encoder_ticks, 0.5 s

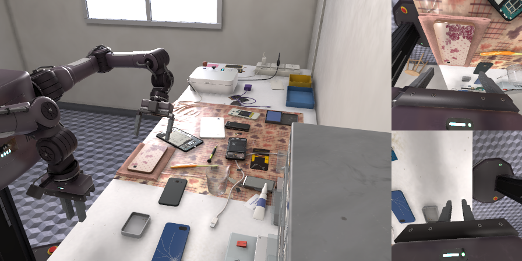R joints 129 33 -113 126 -70 26 91, 371 -99 97, 0 0 -100, -100 -1 0, 24. L joints 110 85 -101 105 -83 40 24, 406 316 106, -2 -62 -78, 100 -2 0, 110. Torso joints 552. Camera 831 -590 670, -24 84 -49, 96 27 -1
3517,2421,766,3478,1247,2340,3079,24,3300,3016,895,3238,1098,2505,2317,110,552

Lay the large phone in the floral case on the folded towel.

3518,2421,766,3478,1247,2341,3079,24,3638,2966,567,3192,1092,2564,2297,110,552
